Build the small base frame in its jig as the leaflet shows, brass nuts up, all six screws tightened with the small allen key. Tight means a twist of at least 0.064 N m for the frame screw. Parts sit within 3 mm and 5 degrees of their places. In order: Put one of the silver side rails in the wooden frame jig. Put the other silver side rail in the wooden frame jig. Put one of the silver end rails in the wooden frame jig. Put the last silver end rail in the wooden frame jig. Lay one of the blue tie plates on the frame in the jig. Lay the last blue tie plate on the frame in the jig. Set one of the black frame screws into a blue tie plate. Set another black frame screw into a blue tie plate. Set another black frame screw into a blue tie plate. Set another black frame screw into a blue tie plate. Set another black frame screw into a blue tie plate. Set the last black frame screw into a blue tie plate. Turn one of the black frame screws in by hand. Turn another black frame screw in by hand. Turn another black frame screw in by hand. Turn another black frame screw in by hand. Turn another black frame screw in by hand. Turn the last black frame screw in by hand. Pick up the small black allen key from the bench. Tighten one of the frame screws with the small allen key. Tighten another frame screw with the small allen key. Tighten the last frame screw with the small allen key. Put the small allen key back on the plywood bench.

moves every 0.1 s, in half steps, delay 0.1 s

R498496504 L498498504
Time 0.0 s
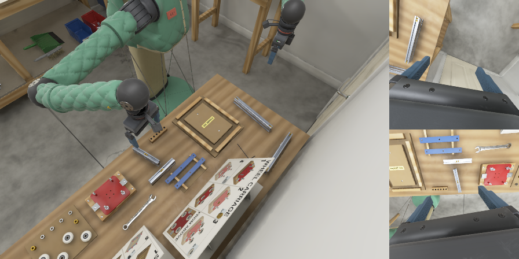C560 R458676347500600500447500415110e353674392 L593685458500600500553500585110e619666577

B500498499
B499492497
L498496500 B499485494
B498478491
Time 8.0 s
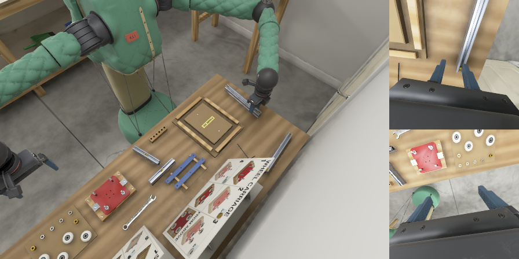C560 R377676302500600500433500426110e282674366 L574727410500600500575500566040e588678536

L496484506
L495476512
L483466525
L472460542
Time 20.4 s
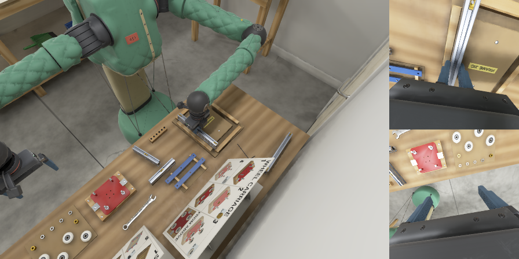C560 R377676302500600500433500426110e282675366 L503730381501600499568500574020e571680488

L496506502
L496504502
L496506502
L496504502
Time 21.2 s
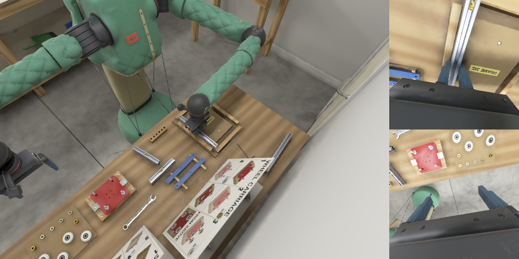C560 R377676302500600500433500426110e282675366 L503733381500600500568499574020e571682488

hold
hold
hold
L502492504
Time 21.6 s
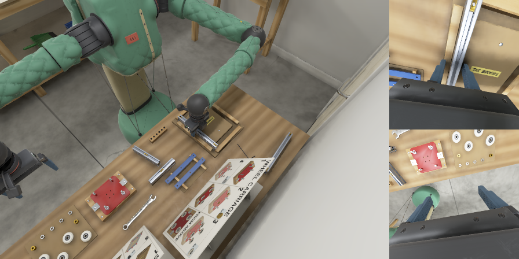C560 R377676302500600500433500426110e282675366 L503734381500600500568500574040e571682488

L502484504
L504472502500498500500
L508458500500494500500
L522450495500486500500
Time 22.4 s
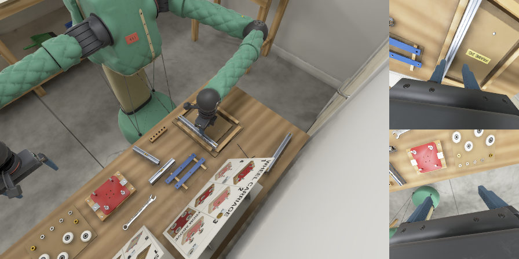C560 R377676302500600500433500426110e282674366 L514721377499600500547500588040e572676489

L606478468500434498500
L606478468500432498500
L604478468500432498500
L604476468498432500500
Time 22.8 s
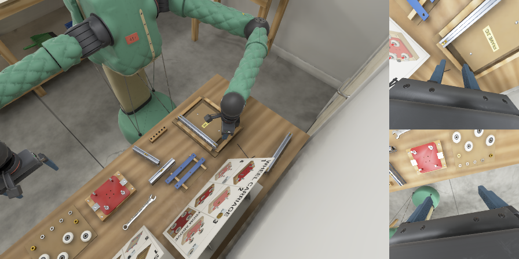C560 R377676302500600500433500426110e282675366 L536717369500600501500499600040e573673491

L602476466498434500500
L604478466500434498500
L602478468500434498500
L602480466498436498500
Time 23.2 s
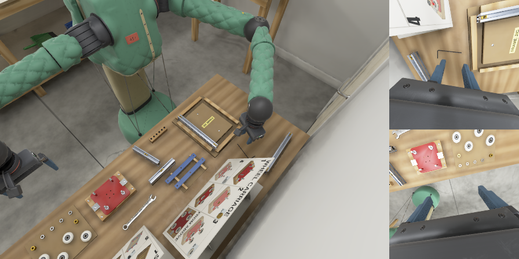C560 R377676302500600500433500426110e282675366 L558713362499600501453499588040e572671488

L600482463498444498500
L592486455500458498500
L582490452500474498500
L564496454498486498500
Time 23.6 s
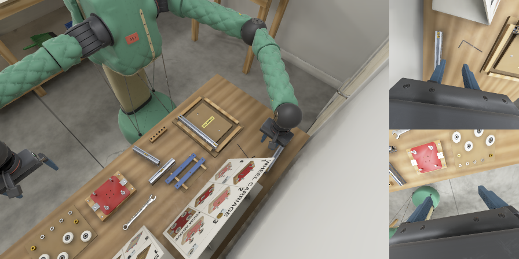C560 R377676302500600500433500426110e282675366 L579710352499600501424499565040e567667480

L544502466
L527504479
L512506493
L502506502
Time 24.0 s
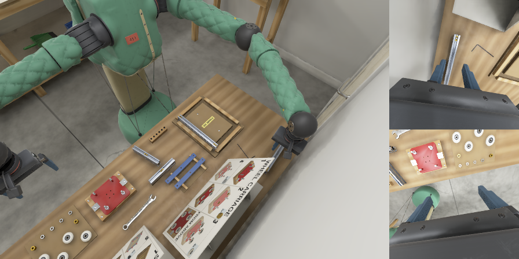C560 R377676302500600500433500426110e282675366 L588711345499600500421499562040e559666470

L498504504
hold
hold
hold
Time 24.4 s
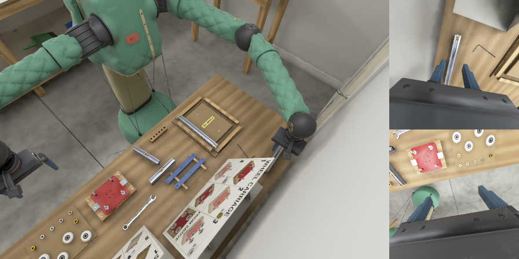C560 R377676302500600500433500426110e282675366 L588712345500600500422500562040e559667470

hold
hold
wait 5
L498496506
hold
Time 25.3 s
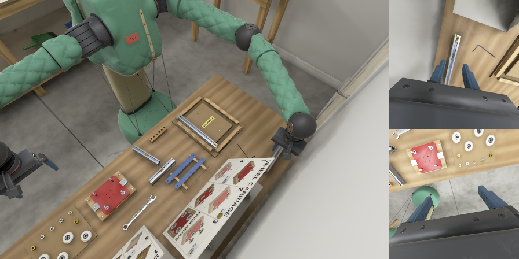C560 R377676302500600500433500426110e282675366 L587712345500600500422500562040e559667470

hold
hold
L507506512
L513518521
L526534537
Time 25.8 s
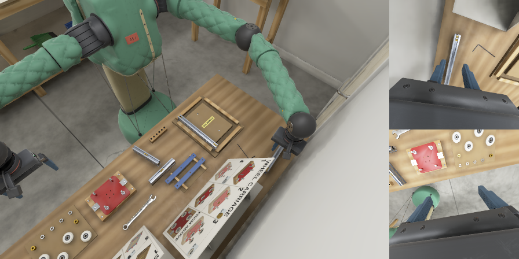C560 R377676302500600500433500426110e282675366 L588712346500600500422500562040e559667471

L535546548
L537550550500498500500
L528548541
L515532523
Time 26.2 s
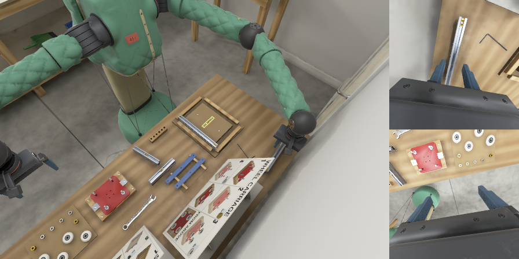C560 R377675302500600500433500426110e282675366 L595722354500600500421500562040e566672479

L507518512
L500506506
hold
hold
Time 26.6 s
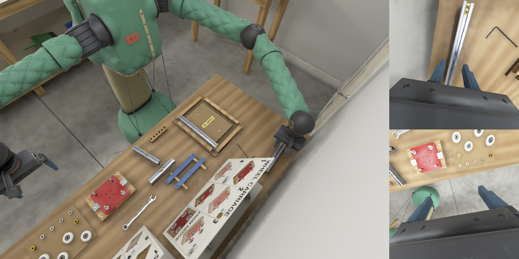C560 R377676302500600500433500426110e282675366 L597727357500600500421500562040e568675482

hold
hold
L498496502
hold
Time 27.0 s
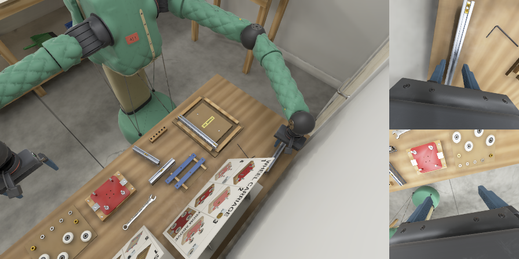C560 R377676302500600500433500426110e282675366 L597727357500600500421500562040e568675482

hold
hold
L500496502
hold
hold
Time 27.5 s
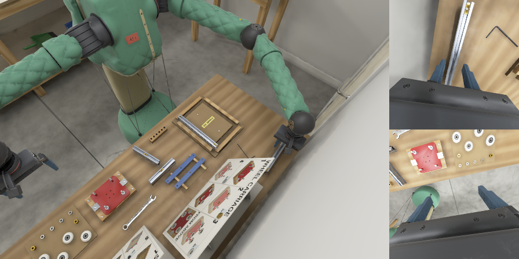C560 R377676302500600500433500426110e282675366 L597727357500600500421500562040e567675482

hold
L498506504
L498516504
L498530504
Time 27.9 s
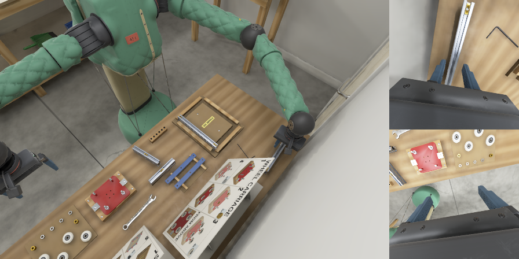C560 R377676302500600500433500426110e282675366 L597728357500600500421500562040e567675481

L500534502
L500530502
L498520502
L498510504
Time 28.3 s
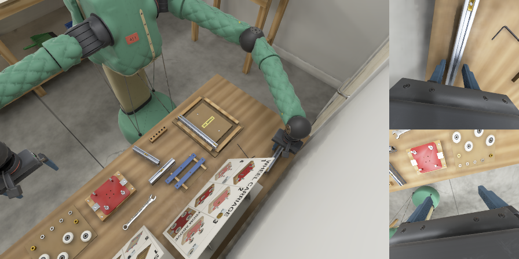C560 R377676302500600500433500426110e282675366 L597735357500600500421500562040e567679481

hold
hold
L498496504500500500472
hold
hold
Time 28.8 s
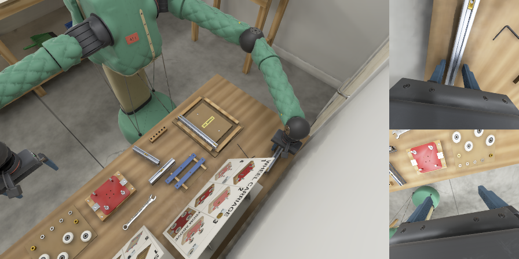C560 R377676302500600500433500426110e282675366 L597736357500600500421500562040e567680481

hold
hold
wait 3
L500482502
L500464502
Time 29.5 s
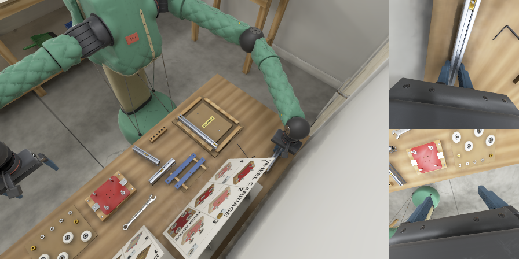C560 R377676302500600500433500426110e282675366 L597736357500600500421500562020e567680481

L500434502
L498418504
L498422504
L498450504
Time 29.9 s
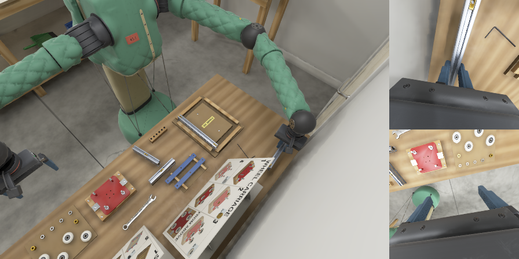C560 R377676302500600500433500426110e282675366 L597723357500600500421500562020e567674482

L500476504
hold
hold
hold
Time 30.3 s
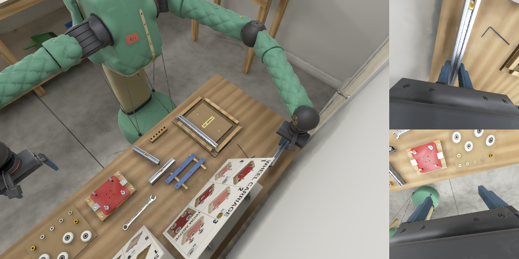C560 R377676302500600500433500426110e282675366 L597719357500600500421500562020e567671481

hold
hold
L490494509500494500500
L479492519500488500500
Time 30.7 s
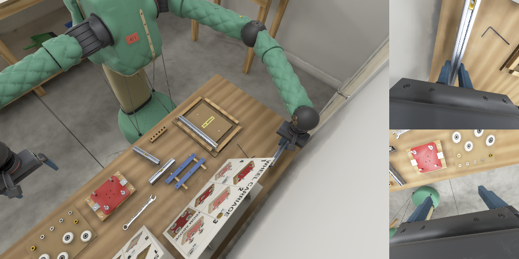C560 R377676302500600500433500426110e282675366 L597719357500600500421500561020e567671481

L460490536500476500500
L443486551500462500500
L427484562500452502500
L416482569500446502500
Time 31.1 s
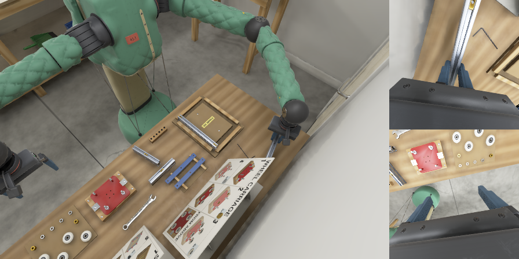C560 R377676302500600500433500426110e282675366 L587718365501600500410501543020e573671490

L410484571500444502500
L410484571500444502500
L412488571500444502500
L412492573500444502500
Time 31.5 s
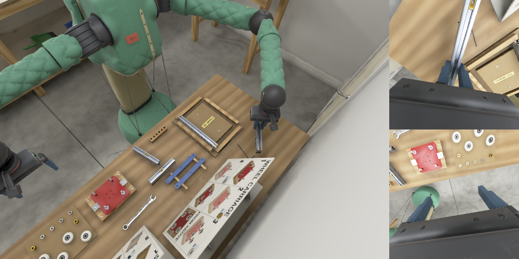C560 R377676302500600500433500426110e282675366 L569715379500600499400500504020e580672504

L412500573502442502500
L412504573502444502500e510510530
L410508573500444500500e510508532
L410510573500444500500
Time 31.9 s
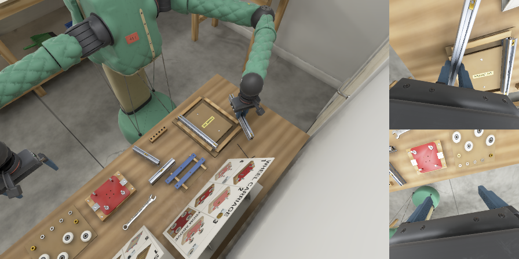C560 R377675302500600500433500426110e282674366 L551716394500600500407500464020e583674515

L415512567500446502500
L425512560500452502500
L442520547502464502500
L462524534502474502500
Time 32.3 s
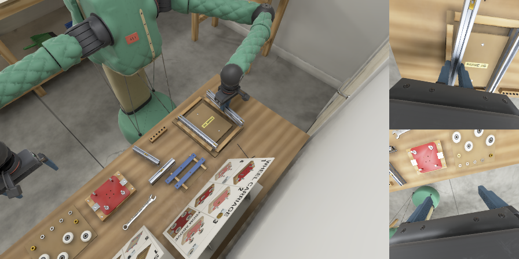C560 R377676302500600500433500426110e282675366 L534719407500600499426500433020e586676522

L479526519500486500500
L492524508500496500500
L498518504
L500508502
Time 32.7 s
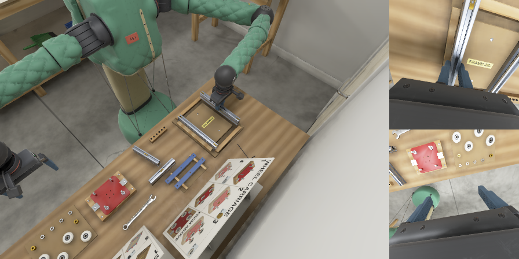C560 R377676302500600500433500426110e282675366 L530725411500600500432500426020e586680524

L500502502
hold
hold
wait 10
L504496502498500498500
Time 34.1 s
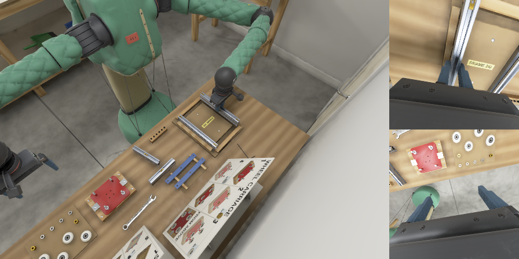C560 R377676302500600500433500426110e282675366 L531727410500600500432500427020e586681524

L506498502496498496500
L504502502
L500506502498500498500
L498508504
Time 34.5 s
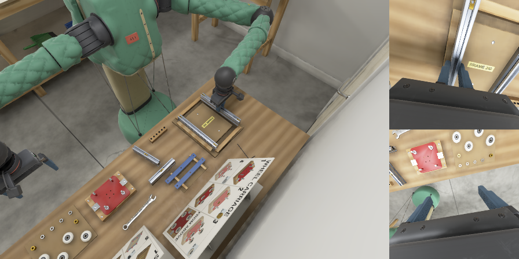C560 R377676302500600500433500426110e282675366 L531727410502600498433500426020e586681525

L498508504
L498506504
L496502504
L498500504
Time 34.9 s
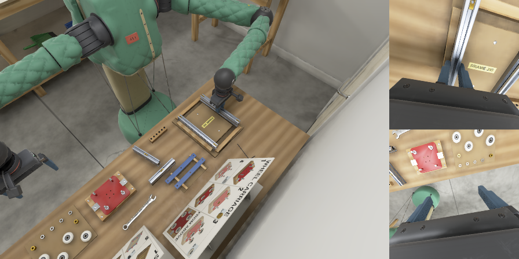C560 R377676302500600500433500426110e282675366 L531730410502600498433500426020e586682525

L500502504502500502500
L500504504
L500504504502502502500
L502506504
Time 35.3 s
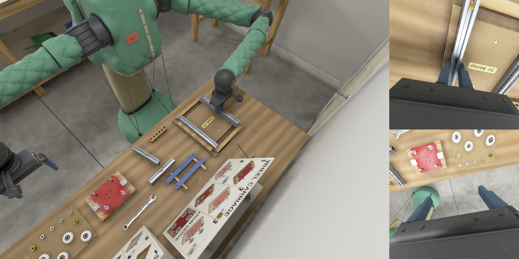C560 R377676302500600500433500426110e282675366 L531731410501600499433500426020e586683525

L502506504
L502506504500500500500
L502504504
L502502504
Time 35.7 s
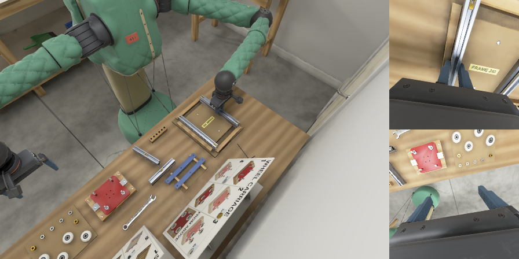C560 R377676302500600500433500426110e282675366 L531733410500600499432499426020e586684525

L502502504
hold
hold
hold
L502498504502500500520
